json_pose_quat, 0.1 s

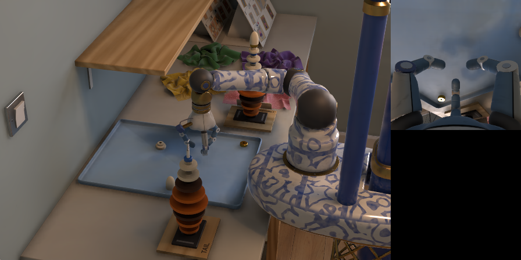R 430 -124 34, 0 0 -100, 50 -87 0, 44, tips 0 -30 132, 26 15 133, -26 15 132. Base. Camera -99 1492 1184, 27 -80 -54, -95 -32 -1
{"arm": {"position": [0.430, -0.124, 0.034], "rotation": [0.001, -0.966, -0.258, 0.001], "gripper": 0.044, "thumb": [0.000, -0.030, 0.132], "index": [0.026, 0.015, 0.133], "middle": [-0.026, 0.015, 0.132]}, "base": [0.000, 0.000, 0.000]}

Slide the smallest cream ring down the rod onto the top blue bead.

{"arm": {"position": [0.438, -0.124, 0.034], "rotation": [0.000, -0.966, -0.258, 0.001]}}
